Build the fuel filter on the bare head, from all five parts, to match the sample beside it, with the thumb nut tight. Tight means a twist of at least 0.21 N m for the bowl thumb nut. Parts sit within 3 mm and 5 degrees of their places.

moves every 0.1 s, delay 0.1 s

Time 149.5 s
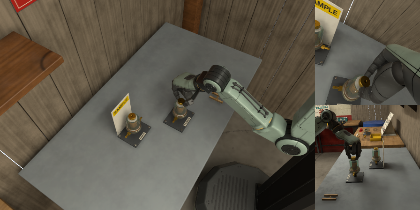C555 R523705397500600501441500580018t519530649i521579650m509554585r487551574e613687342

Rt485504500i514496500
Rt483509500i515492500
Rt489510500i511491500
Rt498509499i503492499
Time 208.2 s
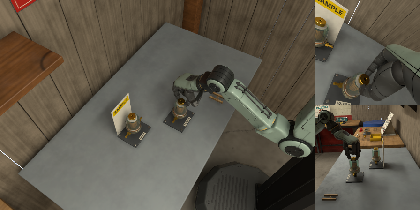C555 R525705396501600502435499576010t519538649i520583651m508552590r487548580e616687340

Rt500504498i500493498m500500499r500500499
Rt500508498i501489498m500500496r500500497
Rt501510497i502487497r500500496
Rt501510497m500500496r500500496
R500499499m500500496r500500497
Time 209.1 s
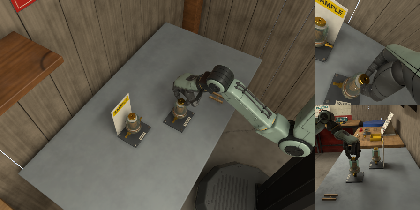C555 R525705396501600502435499576008t519539648i520581650m508552581r487548572e616687340

hold
Rm500501497r500501497
hold
hold
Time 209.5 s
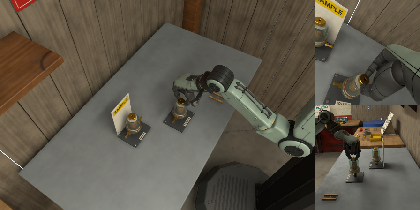C555 R525705396501600502435499576009t519539648i520581650m508553577r487550569e616687340

R500499500500504500500m500501499r500502499
R500499500500511500500
R501499499500516500500
R501500499500517500500
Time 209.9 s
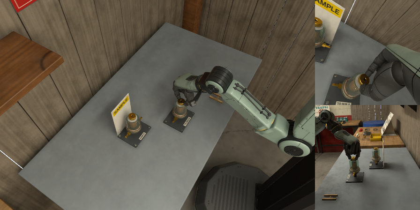C555 R525705396501600502444499583009t518539648i520581650m508554575r487552567e615687341

R501500500500518500500
R502499500500520500500
R502499500500522499500t504511497i501489497
R500500499500523499500
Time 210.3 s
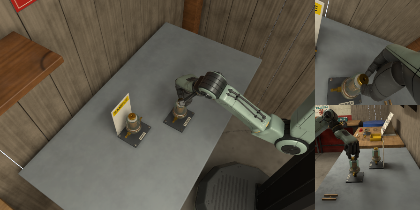C555 R526705396501600502470498596007t518540648i521579650m508554575r487552567e610687343

R499499499500516500500
hold
Rt506511497i501492498
hold
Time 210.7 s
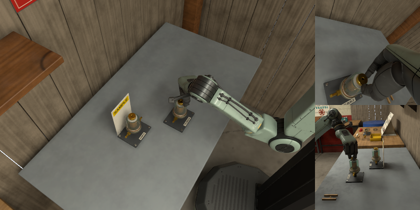C555 R526705396501600502489498599006t517540648i521578649m508554575r487552567e607687344

R499499500500500500500t505509498i501493499
Rt502504499i501497499
Rt499500500i500501500
R498500500t499499500
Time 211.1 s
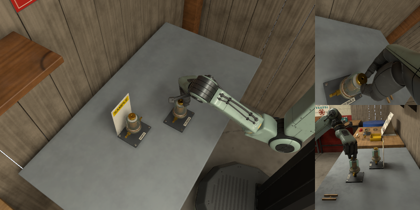C555 R526705396501600502489498599007t517540648i521578649m508554575r487552567e607687344

Rt500499500i500501500
Rt501499500i500501500
Rt501498500i500502500
Rt501496500i499503500
hold
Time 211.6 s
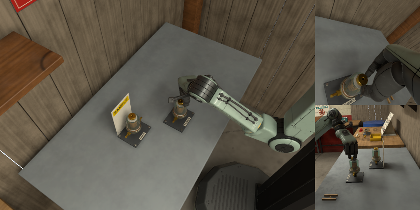C555 R526705396501600502489498599011t516537648i520581649m508554575r487552567e606687344

Rt501497500i500501500m500500501r500499501
Rt501495500m500499506r500498506
Rt502496500m500497509r500497508
Rt502497500m500498509r500497508
